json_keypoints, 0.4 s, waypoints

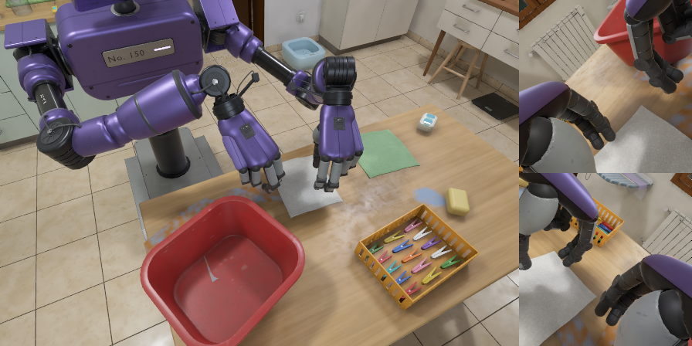R 794 224 911, -6 7 -100, 98 22 -5, 58, tips 26 37 218, 41 122 220, 11 121 220, -17 71 116, -38 68 104. L 851 416 883, -3 -4 -100, -93 37 2, 70, tips 26 -31 218, 42 -127 219, 11 -127 219, -17 -70 116, -37 -68 104. Camera 1395 -61 1681, -60 28 -75, 42 91 0
{"right": {"points": [801.4, 214.7, 1030.9, 755.5, 215.1, 913.3, 831.7, 232.0, 909.6], "thumb": [26.5, 37.3, 218.0], "index": [41.4, 122.5, 219.5], "middle": [10.6, 120.7, 219.8], "ring": [-17.2, 70.5, 115.7], "little": [-37.5, 68.3, 104.5]}, "left": {"points": [855.2, 420.8, 1002.5, 809.5, 432.0, 883.4, 892.8, 399.3, 882.0], "thumb": [26.4, -31.4, 217.9], "index": [41.6, -126.8, 219.4], "middle": [11.0, -127.5, 219.1], "ring": [-17.2, -70.4, 115.7], "little": [-37.0, -68.3, 104.2]}}

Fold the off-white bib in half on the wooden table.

{"right": {"points": [855.6, 257.8, 1019.0, 818.5, 266.7, 900.8, 880.7, 283.4, 900.1], "thumb": [26.5, 45.2, 218.0], "index": [41.4, 118.0, 219.5], "middle": [10.5, 117.7, 219.8], "ring": [-18.2, 70.5, 115.7], "little": [-36.5, 68.3, 104.5]}, "left": {"points": [900.6, 491.4, 1012.1, 861.3, 482.3, 893.9, 929.1, 468.4, 892.6], "thumb": [26.5, -42.6, 217.9], "index": [41.7, -118.3, 219.4], "middle": [10.9, -119.0, 219.2], "ring": [-18.1, -70.5, 115.5], "little": [-36.7, -68.3, 104.5]}}
